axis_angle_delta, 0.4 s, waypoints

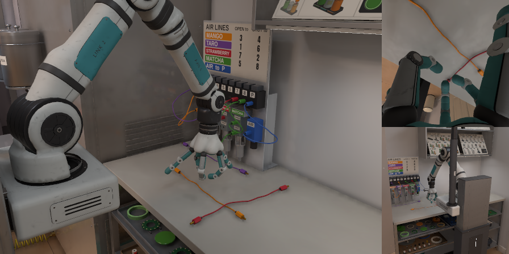R 532 76 89, -10 -2 -99, -23 -97 5, 28, tips 0 -22 133, 113 -37 129, 13 18 133, -13 18 133, -113 -37 129. Base. Camera -85 -710 594, 55 77 -32, 81 -58 0

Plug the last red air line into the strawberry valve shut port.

position: -1.8 -1.3 -0.1; rotation: 0.11 -0.01 0.99 28.8; thumb: 0.0 0.0 0.0; index: 0.0 0.0 0.0; middle: 0.0 0.0 0.0; ring: 0.0 0.0 0.0; little: 0.1 0.0 0.1
base: 0.0 0.0 0.0
